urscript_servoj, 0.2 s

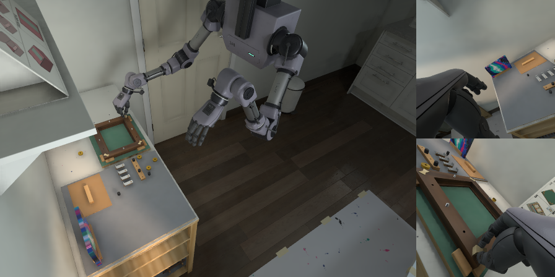R joints 12 25 69 45 -45 -32, 532 -444 57, 8 1 -100, 97 24 8, 0, tips 15 36 124, 21 55 126, 5 45 63, -12 43 56, -28 40 51. L joints 35 16 118 -162 115 -172, 520 209 436, 0 0 -100, -100 0 0, 96, tips 15 12 123, 26 -105 124, 5 -106 125, -16 -106 122, -40 -102 103. Torso joints 709. Base. Camera 1003 693 1142, -50 -46 -73, -73 67 8
servoj([0.2037, 0.4342, 1.2016, 0.7827, -0.7797, -0.5641]) # right
rq_move(255) # right
set_thumb([0.015, 0.036, 0.124]) # right
set_index([0.021, 0.055, 0.126]) # right
set_middle([0.005, 0.045, 0.063]) # right
set_ring([-0.012, 0.043, 0.056]) # right
set_little([-0.028, 0.040, 0.051]) # right
servoj([0.6101, 0.2832, 2.0656, -2.8282, 2.0087, -2.9946]) # left
rq_move(0) # left
set_thumb([0.015, 0.012, 0.123]) # left
set_index([0.026, -0.105, 0.124]) # left
set_middle([0.005, -0.106, 0.125]) # left
set_ring([-0.016, -0.106, 0.122]) # left
set_little([-0.040, -0.102, 0.103]) # left
set_torso([0.709])
set_base([0.000, 0.000, 0.0000])

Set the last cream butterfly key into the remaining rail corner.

servoj([0.2041, 0.4328, 1.1960, 0.7852, -0.7749, -0.5695]) # right
set_thumb([0.015, 0.034, 0.124]) # right
set_base([0.000, 0.000, 0.0004])
